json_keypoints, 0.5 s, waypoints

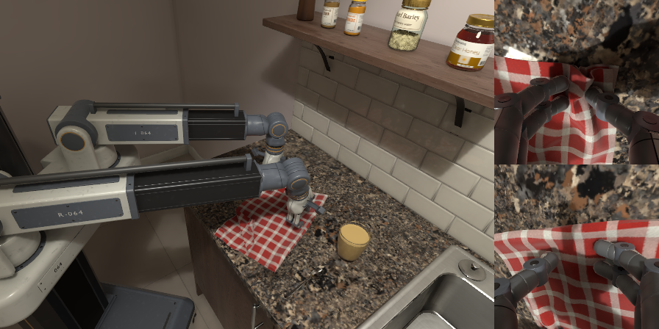R 712 208 25, 19 33 -93, -46 -80 -38, 35, tips 0 -27 146, 12 25 146, -12 25 146. L 594 344 18, 0 -1 -100, 39 92 -1, 15, tips 0 17 145, 12 -16 146, -12 -15 147. Camera 646 -485 744, -14 78 -61, 98 19 2
{"right": {"points": [689.0, 168.3, 136.5, 724.8, 229.7, 35.9, 699.2, 185.4, 15.0], "thumb": [0.0, -27.2, 145.5], "index": [11.5, 25.4, 146.0], "middle": [-11.5, 25.0, 146.2]}, "left": {"points": [593.4, 345.2, 137.7, 600.8, 360.5, 17.6, 587.2, 328.0, 17.8], "thumb": [0.0, 17.1, 145.4], "index": [11.5, -15.6, 146.4], "middle": [-11.5, -15.0, 146.7]}}

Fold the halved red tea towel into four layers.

{"right": {"points": [689.3, 168.4, 134.2, 726.0, 231.2, 34.3, 698.7, 184.1, 12.0], "thumb": [0.0, -26.7, 145.6], "index": [11.5, 29.3, 148.0], "middle": [-11.5, 28.4, 147.6]}, "left": {"points": [590.2, 337.7, 133.3, 594.2, 345.5, 13.2, 586.5, 327.1, 13.4], "thumb": [0.0, 8.9, 145.2], "index": [11.5, -8.5, 146.2], "middle": [-11.5, -5.4, 146.5]}}
